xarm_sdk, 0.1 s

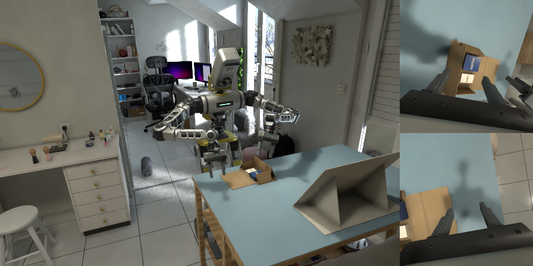R 477 -213 65, 35 -2 -94, 3 -100 3, 60. L 472 70 118, 26 -37 -89, 3 -92 39, 75. Base. Camera 1531 -632 724, -89 28 -35, 32 94 -6
right.set_servo_cartesian([476.8, -213.4, 64.6, 178.2, -20.1, 2.2])
right.set_gripper_position(466)
left.set_servo_cartesian([472.0, 70.3, 117.6, 156.3, -13.5, 7.5])
left.set_gripper_position(577)
base.move(0.0, 0.0, 0.0)

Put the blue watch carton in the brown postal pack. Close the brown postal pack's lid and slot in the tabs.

right.set_servo_cartesian([477.8, -210.9, 38.6, 178.2, -20.1, 2.2])
left.set_servo_cartesian([472.1, 70.8, 95.2, 156.4, -13.0, 7.5])
left.set_gripper_position(268)
